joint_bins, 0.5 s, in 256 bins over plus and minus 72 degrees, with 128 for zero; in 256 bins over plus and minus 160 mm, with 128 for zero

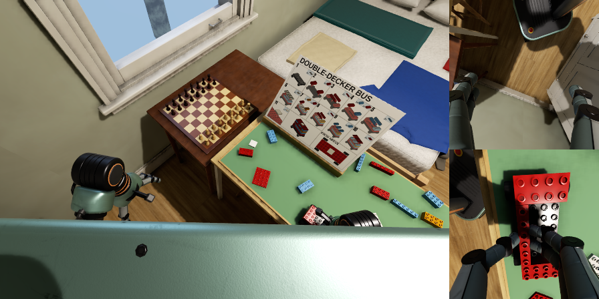R joints -41 29 113 20 -68 55, 198 -356 66, 4 -4 -100, 74 -67 6, 10, tips 0 -14 144, 12 13 146, -12 13 146. L joints -26 12 141 11 -114 -12, 257 258 241, 0 0 -100, -93 36 0, 126, tips 0 75 145, 12 -74 147, -12 -74 147. Torso joints 880. Base. Camera 113 2 862, 46 1 -89, 2 -100 0

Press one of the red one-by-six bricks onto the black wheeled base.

124 144 137 138 126 139 41 128 118 131 128 137 130 128 137 130 128 128 128 128 128 128 255 128 128 128 128 128 128 128 128 128 128 128 128 128
